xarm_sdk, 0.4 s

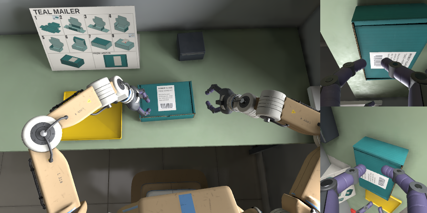R 482 -146 978, 41 39 -82, -89 -4 -46, 23, tips 0 -20 146, 0 20 147. L 468 97 957, 3 -44 -90, 100 5 1, 22, tips 0 20 146, 0 -19 147. Base. Camera 158 55 1930, 30 -1 -96, -4 -100 0
right.set_servo_cartesian([481.7, -146.4, 978.2, -150.9, 19.6, -77.2])
right.set_gripper_position(157)
right.move_thumb(0.0, -20.1, 146.5)
right.move_index(0.0, 19.7, 146.8)
left.set_servo_cartesian([467.8, 97.3, 957.4, 179.5, 26.0, 92.5])
left.set_gripper_position(152)
left.move_thumb(0.0, 20.0, 146.1)
left.move_index(0.0, -19.1, 146.8)
base.move(0.0, 0.0, 0.0)

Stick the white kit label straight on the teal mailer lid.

right.set_servo_cartesian([481.5, -145.6, 978.1, -151.0, 19.6, -77.2])
right.set_gripper_position(154)
right.move_thumb(0.0, -19.5, 146.4)
right.move_index(0.0, 19.8, 146.7)
left.set_servo_cartesian([449.9, 147.9, 978.3, 180.1, 25.8, 92.5])
left.move_thumb(0.0, 20.3, 146.7)
left.move_index(0.0, -19.1, 146.9)
base.move(0.1, -0.1, 0.0)
